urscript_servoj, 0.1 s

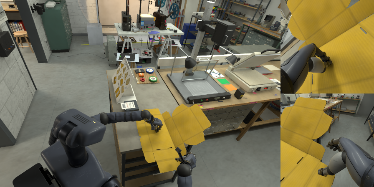R joints 23 63 -21 119 43 -59 79, 562 -296 925, 33 47 -82, 88 -46 9, 80, tips 15 -1 124, 21 94 125, 4 95 125, -13 95 122, -28 96 106. L joints 63 11 -59 78 41 -73 26, 639 -29 877, 1 0 -100, -87 49 -1, 0, tips 14 -48 122, 22 -49 125, 7 -49 125, -12 -51 122, -27 -53 110. Torso joints 630. Base. Camera -61 -377 1860, 61 48 -63, 66 -75 8
servoj([0.3963, 1.0979, -0.3685, 2.0731, 0.7430, -1.0226, 1.3703]) # right
rq_move(42) # right
set_thumb([0.015, -0.001, 0.124]) # right
set_index([0.021, 0.094, 0.125]) # right
set_middle([0.004, 0.095, 0.125]) # right
set_ring([-0.013, 0.095, 0.122]) # right
set_little([-0.028, 0.096, 0.106]) # right
servoj([1.1039, 0.1880, -1.0276, 1.3552, 0.7233, -1.2698, 0.4474]) # left
rq_move(255) # left
set_thumb([0.014, -0.048, 0.122]) # left
set_index([0.022, -0.049, 0.125]) # left
set_middle([0.007, -0.049, 0.125]) # left
set_ring([-0.012, -0.051, 0.122]) # left
set_little([-0.027, -0.053, 0.110]) # left
set_torso([0.630])
set_base([0.000, 0.000, 0.0000])

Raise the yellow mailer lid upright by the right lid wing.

servoj([0.4590, 1.0448, -0.4328, 2.0615, 0.6899, -1.1135, 1.3454]) # right
rq_move(43) # right
set_thumb([0.015, 0.000, 0.124]) # right
set_little([-0.028, 0.095, 0.107]) # right
servoj([1.1006, 0.1862, -1.0298, 1.3477, 0.7245, -1.2665, 0.4447]) # left
set_thumb([0.021, -0.082, 0.099]) # left
set_index([0.019, -0.027, 0.112]) # left
set_middle([0.005, -0.039, 0.119]) # left
